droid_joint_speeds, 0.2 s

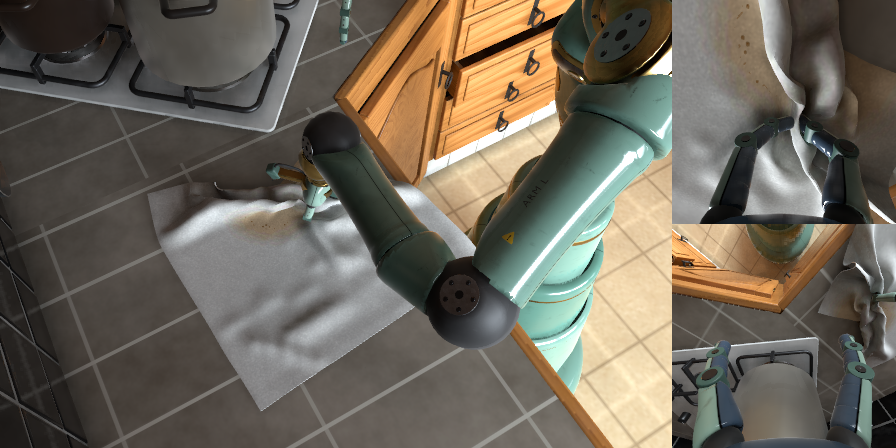R joints 75 15 -63 102 77 -114 -10, 357 7 185, 0 0 -100, 0 100 0, 83, tips 0 -50 96, 0 49 97. L joints 38 57 -55 113 -129 80 -39, 364 216 10, 21 1 -98, 4 -100 0, 0, tips 0 14 96, 0 4 93. Torso joints 480. Camera 193 649 757, 15 -49 -86, -96 -27 -2

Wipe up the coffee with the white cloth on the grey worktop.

[0.00, 0.00, 0.00, -0.01, 0.00, 0.00, -0.01, 0.00, 0.000, 0.000, 0.000, 0.000, 0.000, 0.000, -0.05, 0.39, 0.13, -0.31, 0.35, -0.37, -0.54, 1.00, 0.000, 0.000, 0.000, 0.000, 0.000, 0.000, 0.000]
